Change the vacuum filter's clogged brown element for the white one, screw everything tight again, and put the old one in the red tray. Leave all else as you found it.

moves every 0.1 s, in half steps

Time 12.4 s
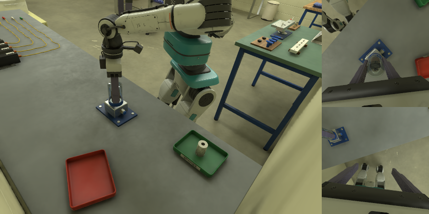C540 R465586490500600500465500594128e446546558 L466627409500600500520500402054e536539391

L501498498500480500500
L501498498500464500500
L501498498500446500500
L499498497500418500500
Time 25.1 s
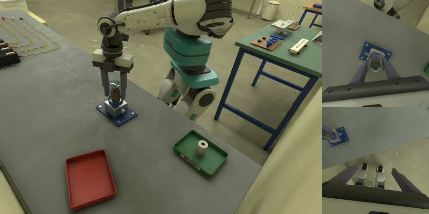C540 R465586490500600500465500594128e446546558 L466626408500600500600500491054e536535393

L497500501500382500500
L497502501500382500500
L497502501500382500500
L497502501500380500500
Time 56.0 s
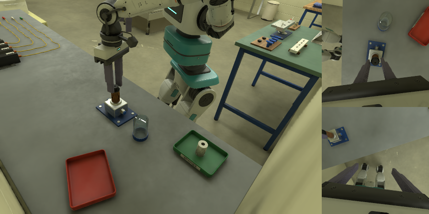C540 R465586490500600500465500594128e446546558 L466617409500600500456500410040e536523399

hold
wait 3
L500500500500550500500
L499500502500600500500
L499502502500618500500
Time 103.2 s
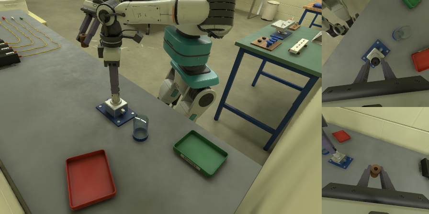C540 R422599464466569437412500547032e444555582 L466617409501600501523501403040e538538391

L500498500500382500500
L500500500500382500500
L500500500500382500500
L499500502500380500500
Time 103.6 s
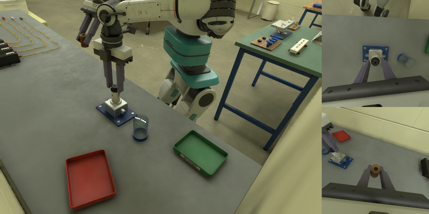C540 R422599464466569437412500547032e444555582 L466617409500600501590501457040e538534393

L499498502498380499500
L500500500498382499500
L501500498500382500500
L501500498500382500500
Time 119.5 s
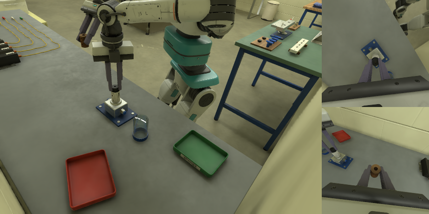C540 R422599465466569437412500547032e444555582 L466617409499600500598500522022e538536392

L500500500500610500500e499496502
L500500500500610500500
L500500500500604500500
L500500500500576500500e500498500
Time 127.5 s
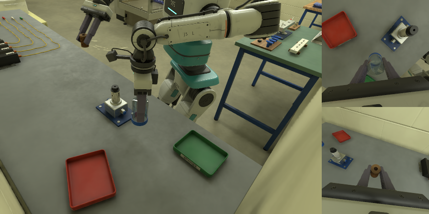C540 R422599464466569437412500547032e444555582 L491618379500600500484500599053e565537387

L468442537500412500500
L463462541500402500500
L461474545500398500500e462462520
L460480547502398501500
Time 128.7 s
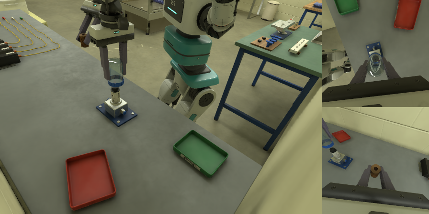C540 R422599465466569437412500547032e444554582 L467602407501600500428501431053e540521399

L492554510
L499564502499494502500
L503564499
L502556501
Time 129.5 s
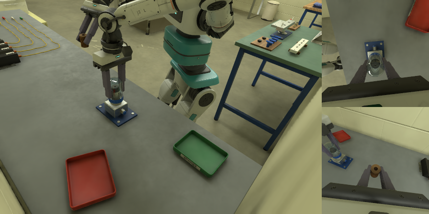C540 R422599464466569437412500547032e444554582 L466623409500600500436500423053e534526398

hold
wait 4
L499502502
L498506503
L499510502
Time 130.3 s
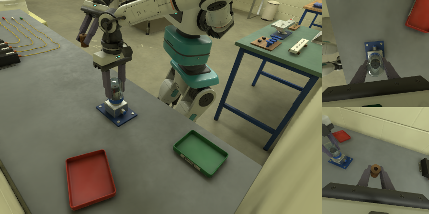C540 R422599465466569437412500547032e444554582 L466623409500600500436500423053e534526398

L500512500
L502512501
L502510501
L503506499
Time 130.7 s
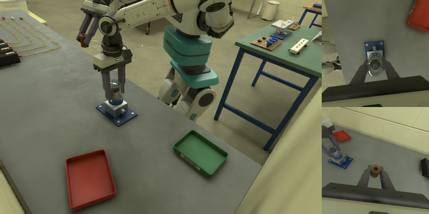C540 R422599465466569437412500547032e444554582 L466625409500600500436500423053e534527398

hold
hold
L503508499500550500500
L503508499500600500500
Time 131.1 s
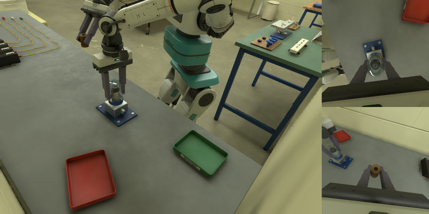C540 R422599465466569436412500547032e444554582 L466625409500600500419500442053e534528397

L503508499500618500500
L501508498500620500500
L501508498500620500500
L501508498500620500500
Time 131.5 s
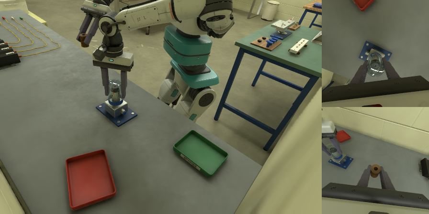C540 R422599465466569436412500547032e444555582 L466625409500600500404500527053e535532394

L501508498500620500500e505526487
L501508498500620500500
L501508498500620500500
L501508498500622500500
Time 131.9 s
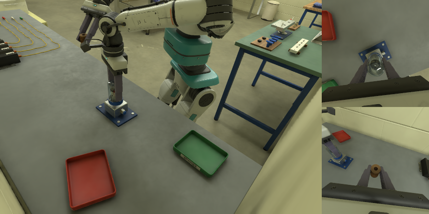C540 R422599465466569436412500547032e444555582 L466625409500600500461500592053e536536392

L499506497500622500500e499504497
L498506499500620500500
L498506499500620500500
L498506499500620500500e499498502
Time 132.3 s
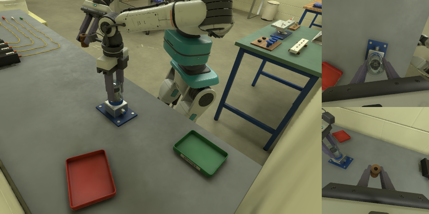C540 R422599465466569436412500547032e444554582 L466625408500600500548500588053e536538391

L498506499500620500500
L497506501500620500500
L497506501500620500500e497498501
L497508501500622500500
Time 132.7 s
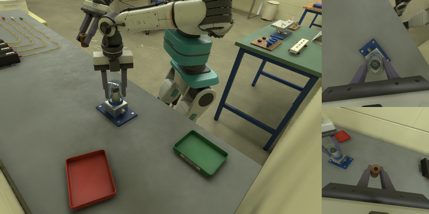C540 R422598464466569436412500547032e444554582 L466625408500600500598500518053e536537392

L499506502500622500500
L498506503500620500500e498498503
L498506503500620500500
L498506503500620500500
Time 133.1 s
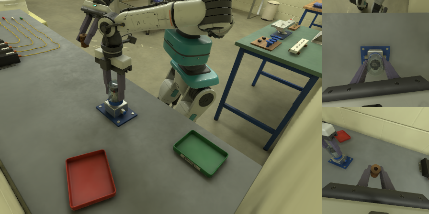C540 R422599465466569436412500547032e444555582 L466626408500600500575500434053e536537392

L498506503500620500500e496498503
L499506502500612500515
L499506502500572500513
L499506502500528500500
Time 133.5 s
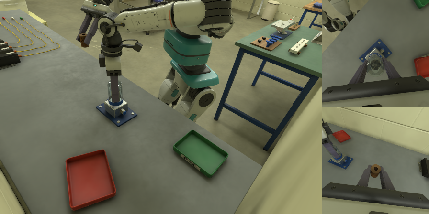C540 R422599465466569436412500547032e444555582 L465626409500600500520500402066e536538392

hold
L500500500
hold
hold
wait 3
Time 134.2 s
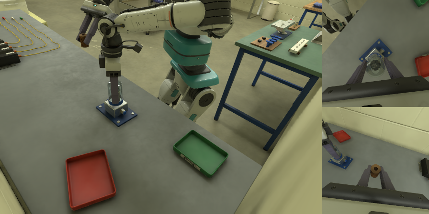C540 R422599465466569436412500547032e444555582 L465626409500600500519500402066e536538392

L500500500500452500500
L500500500500404500500
L500500500500388500500
L501500498500388500500
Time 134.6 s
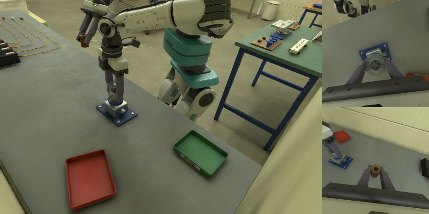C540 R422599465466569437412500547032e444555582 L465626409500600500569500427066e535536393

L503500499500388500500
L502500501500386500500
L501500503500386500500
L499498502500388500500
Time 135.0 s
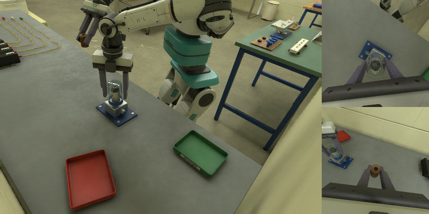C540 R422599465466569437412500547032e444555582 L466626409500600500600500504066e535532395

L500500500500388500500
L500500500500386500500
L501500498500386500500e497490505
L499500497500388500500
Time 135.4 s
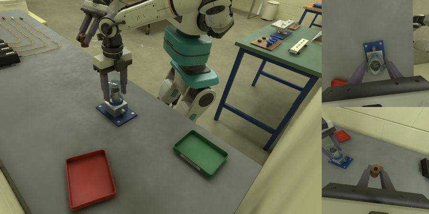C540 R422599465466569436412500547032e444554582 L466626408499600500562501578066e534528397

L501500498500388500500e500502500
L500500500500386500500
L502500501500386500500e501504498
L500498500500388500500
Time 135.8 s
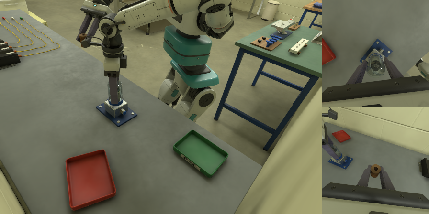C540 R422599465466569437412500547032e444555582 L466626408500600499482501598066e534528397

L500500500502388501500e502502497
L500498500500386500500e501502498
L503500499501386498500e501504498
L500498500500388500500e500500500
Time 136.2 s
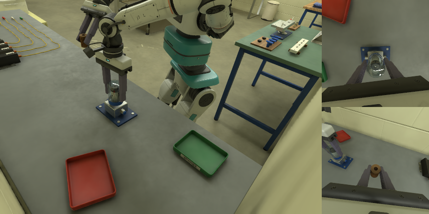C540 R422599465466569437412500547032e444555582 L466626408500600500414501551066e534528397

L500498500500388500500e501500498
L500500500500394500476e501500498
L500500500500432500500
hold
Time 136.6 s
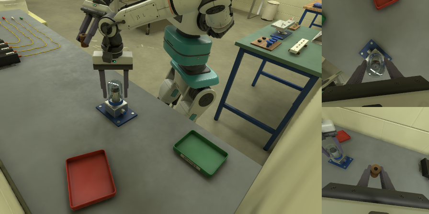C540 R422599464466569437412500547032e444554582 L466626409501600500402501482066e534528397

hold
hold
hold
L500502500500550500500
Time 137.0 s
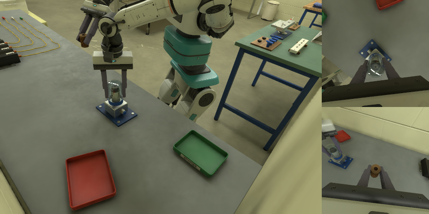C540 R422599465466569437412500547032e444554582 L466626409501600500401501485053e534528397

L500502500500600500500
L500502500500616500500
L500500500502618501500
L500500500502620501500
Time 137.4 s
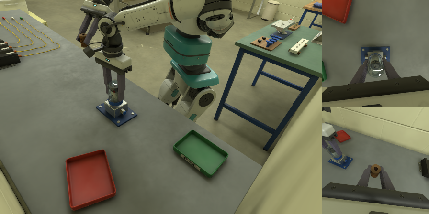C540 R422599465466569436412500547032e444554582 L466626408500600499426501567053e535532395

L500500500500620500500
L502500501500618500500
L502500501500618500500e507524488
L503500499500618500500
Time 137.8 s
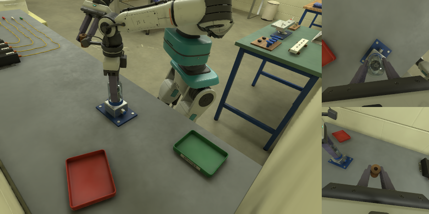C540 R422599465466569437412500547032e444555582 L466626409500600499506501600053e536536392

L503500499500618500500e502506497
L503500499501620498500
L504500497501620498500
L504500497500618500500e501496503
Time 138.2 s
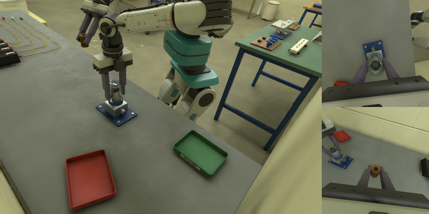C540 R422599465466569436412500547032e444555582 L466626409499600500582501557053e536538391

L504500497500618500500
L504500497500618500500
L502500497500618500500e497494501
L502500497498620499500
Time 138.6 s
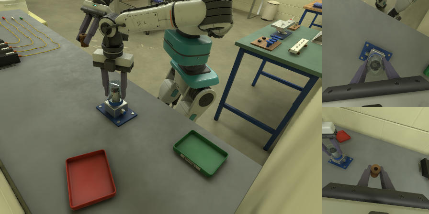C540 R422598465466569436412500547032e444554582 L466626409499600500596501472053e536537392

L502500497498620499500
L502500497500618500500e499498502
L499500497498618499500
L499498497498618499500
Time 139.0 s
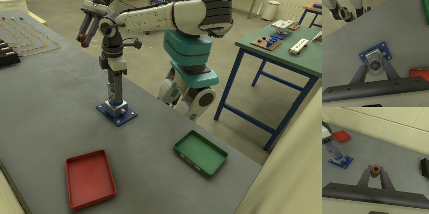C540 R422599465466569436412500547032e444554582 L466626409500600501538501407053e536537391

L499498497500610500514
L499498497500570500513
L500498500500526500500
hold
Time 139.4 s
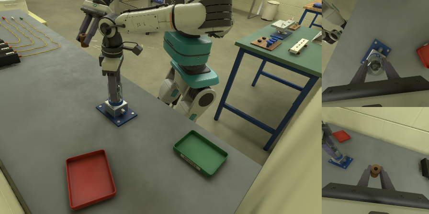C540 R422599465466569436412500547032e444554582 L466626409500600501496501400059e536539391

hold
L500500500
hold
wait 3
L498500499500450500500
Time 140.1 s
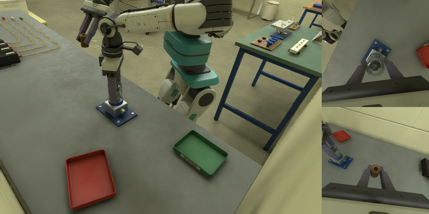C540 R422599465466569437412500547032e444554582 L466626409500600501501501400066e536539391

L497500501500400500500
L499500502500384500500
L500500500498382499500
L500498500498380499500
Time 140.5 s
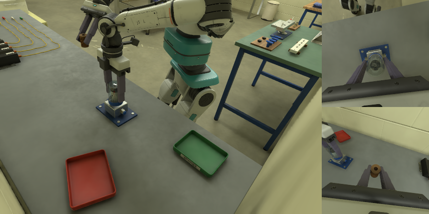C540 R422599465466569437412500547032e444554582 L466626408500600500570500429066e536536392

L500500500500380500500
L500500500500382500500
L500500500500382500500
L497500501500382500500
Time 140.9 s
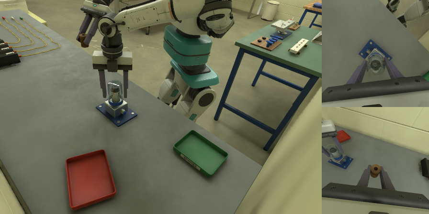C540 R422599464466569437412500547032e444554582 L466626408500600500598500522066e535532395

L500500500500382500500
L501500498500382500500
L501500498500382500500e499492506
L500498500500380500500e500502500
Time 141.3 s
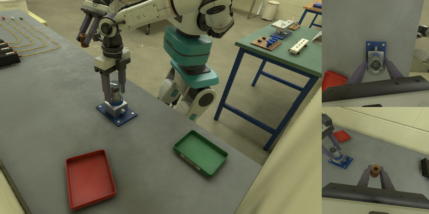C540 R422599465466569436412500547032e444555582 L466626408499600500554500584066e534528397

L501500498500380500500e500502500
L500500500500382500500e497500501
L500500500501382498500e497500501
L500500500501382498500e497500501
